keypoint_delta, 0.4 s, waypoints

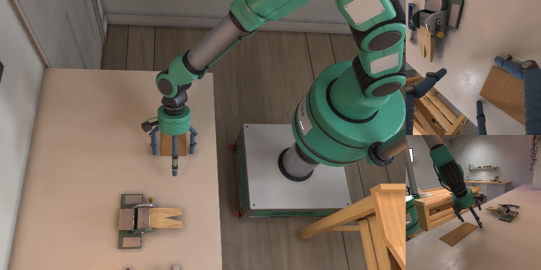R 11 1132 413, 3 87 -50, -89 25 37, 128. Camera 1156, 9 91 41, 100 -10 0

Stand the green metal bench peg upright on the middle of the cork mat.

R480436425484549548466485525
